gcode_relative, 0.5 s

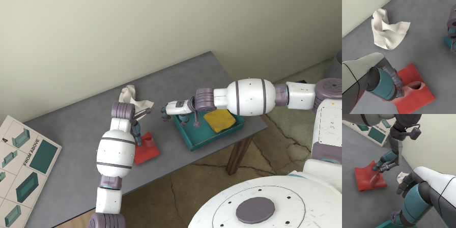R 679 -169 873, 5 5 -100, 78 62 7, 51, tips 22 22 153, 30 94 155, 6 94 155. L 712 16 808, -53 5 -85, -84 8 53, 0, tips 21 -47 155, 30 -65 156, 5 -64 156. Base. Camera 112 144 2007, 46 -24 -85, -51 -86 -4

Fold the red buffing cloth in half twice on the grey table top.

T1 G91 G1 X0.0 Y0.0 Z0.0 A0.0 B0.0 C0.0 S51.7
T2 G91 G1 X10.1 Y-0.3 Z-8.6 A0.6 B6.1 C0.0 S0.0
